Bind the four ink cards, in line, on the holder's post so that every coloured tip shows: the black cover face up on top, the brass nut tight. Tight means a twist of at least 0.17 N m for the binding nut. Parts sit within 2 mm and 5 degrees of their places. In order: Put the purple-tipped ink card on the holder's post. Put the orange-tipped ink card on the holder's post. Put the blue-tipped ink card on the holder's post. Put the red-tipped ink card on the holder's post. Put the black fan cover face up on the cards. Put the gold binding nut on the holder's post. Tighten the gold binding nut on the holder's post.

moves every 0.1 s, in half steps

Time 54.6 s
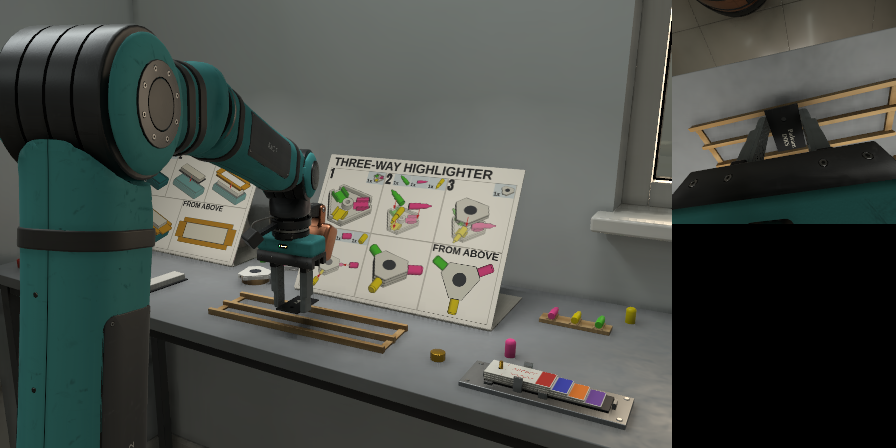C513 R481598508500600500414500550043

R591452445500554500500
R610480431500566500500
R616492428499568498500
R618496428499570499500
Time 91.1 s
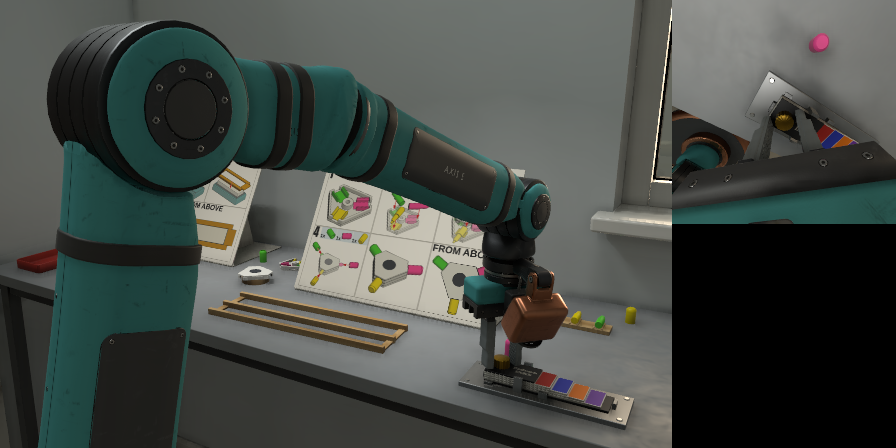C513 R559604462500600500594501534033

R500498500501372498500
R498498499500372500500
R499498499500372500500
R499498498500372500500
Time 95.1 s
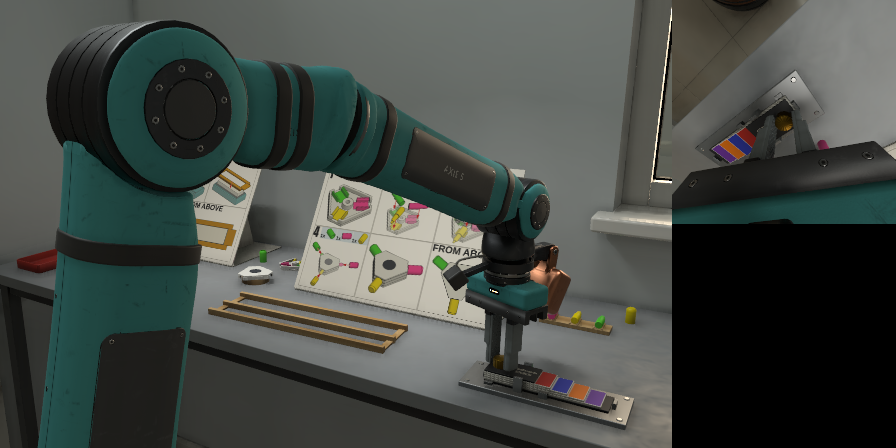C513 R559604463500600500444500583023

R498498499500622500500
R498498499500618500500
R498498500500600500500
R498498498500580500500
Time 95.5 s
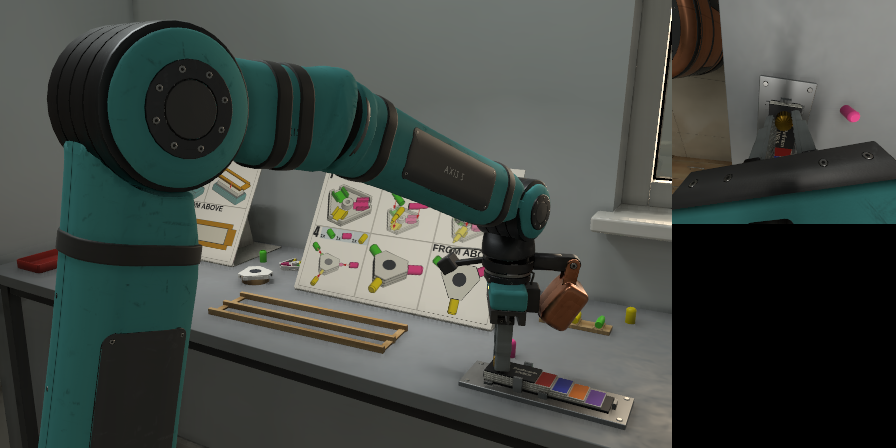C513 R559604463500600500525500597023

R500498498500568500500
R499498498500564500500
R499498498500564500500
R499498498500564500500
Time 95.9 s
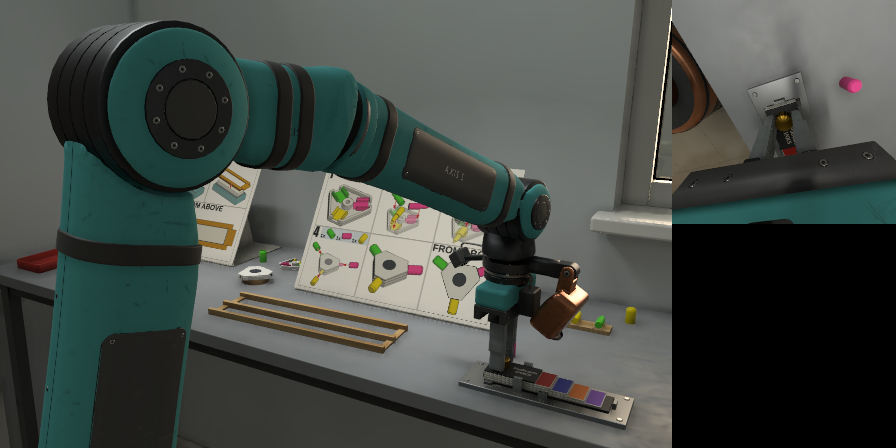C513 R559604463500600500563500577023

R499498498500564500500
R499498499500560500500
R498498499500548500500
R498498499500534500500
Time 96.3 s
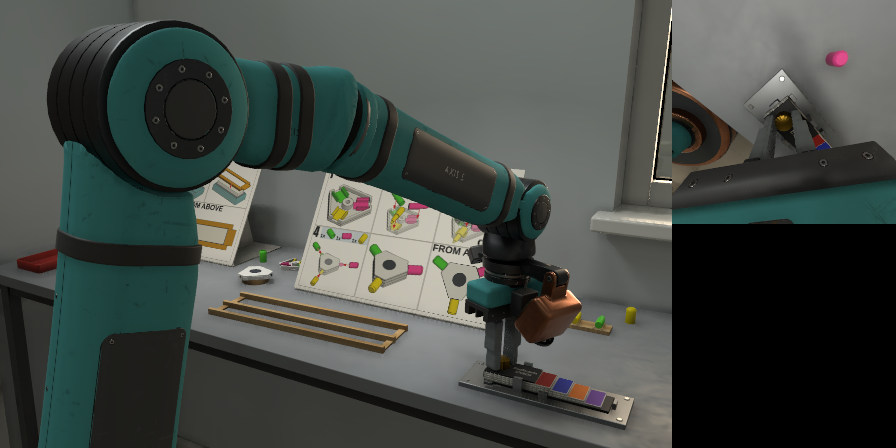C513 R559604463500600500588500548023

R498498499500486500500
R498498499500476500500
hold
hold
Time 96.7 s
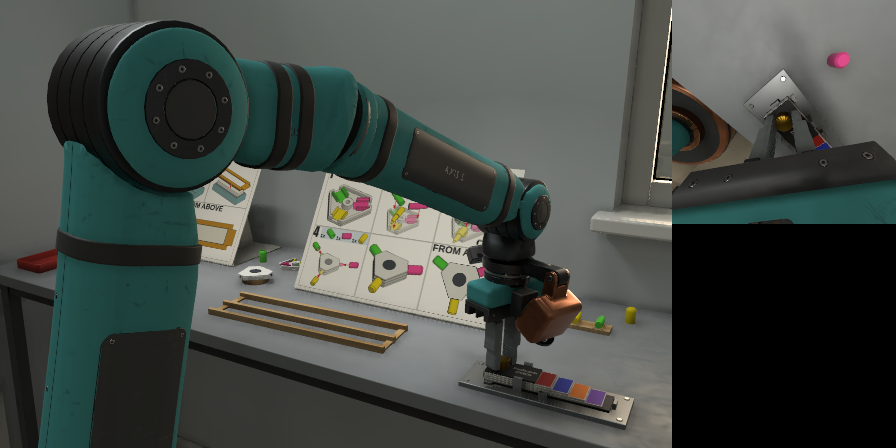C513 R559604463500600500585500553023

hold
R501498498500512500500
R501498498500524500500
R498498499500532500500
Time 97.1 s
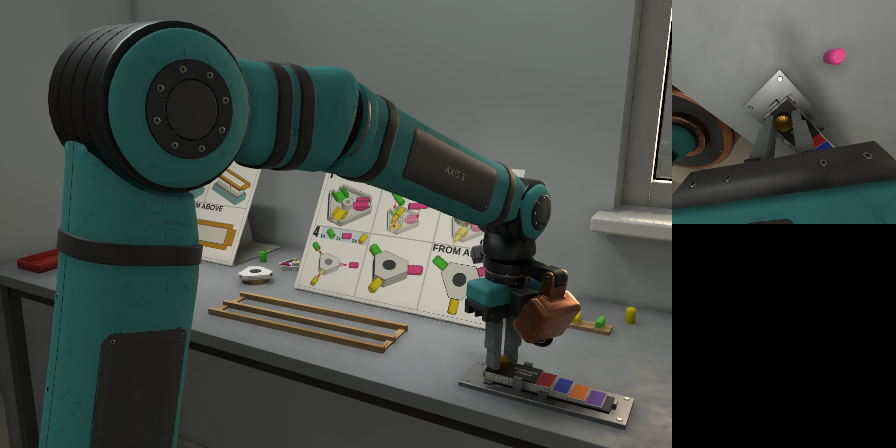C513 R559604463500600500589500545023

R498498499500534500500
R498498499500536500500
R498498499500534500500
R499498497500524500500
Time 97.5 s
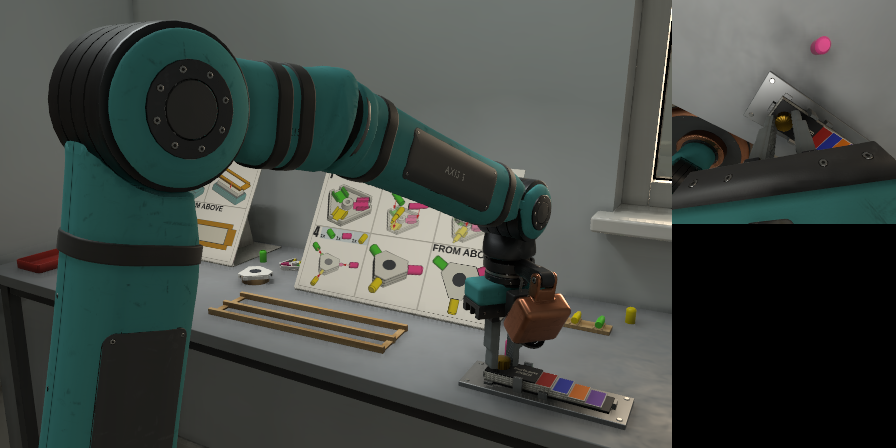C513 R560604463500600500597500526023

hold
hold
hold
R499498498500502500528
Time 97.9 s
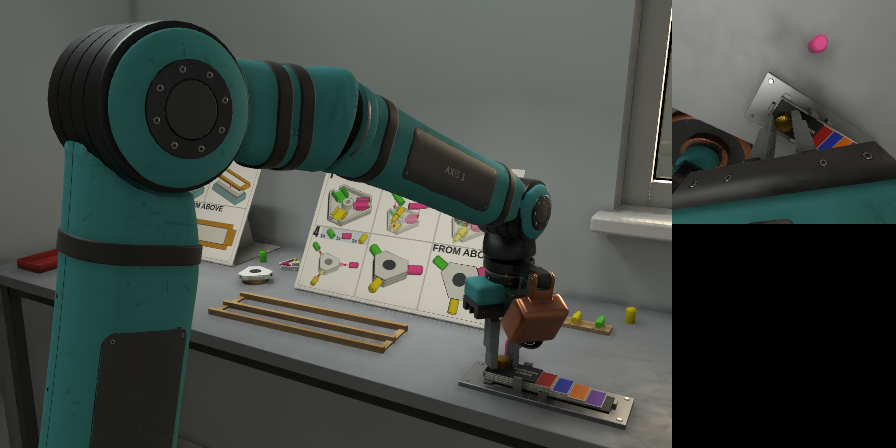C513 R560604463500600500597500524026

hold
hold
R498498500
R498490500
R498478500
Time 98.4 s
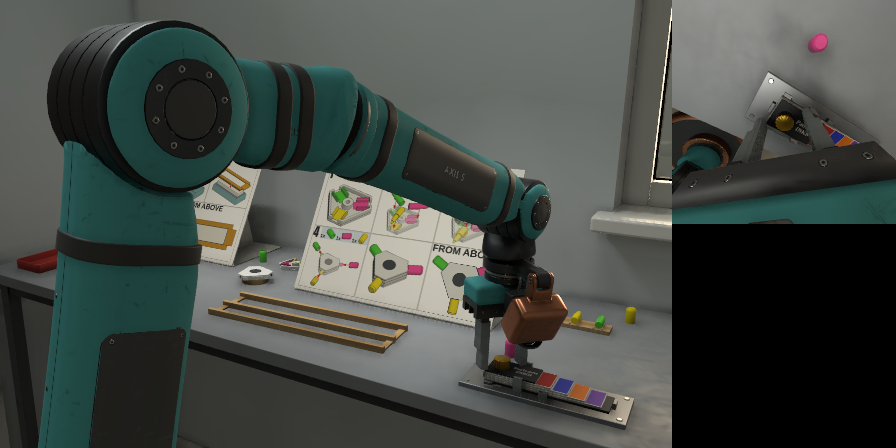C513 R559603463500600500597500523051

R499456498
R497436495500500500504
R490420489500500500514
R480414481
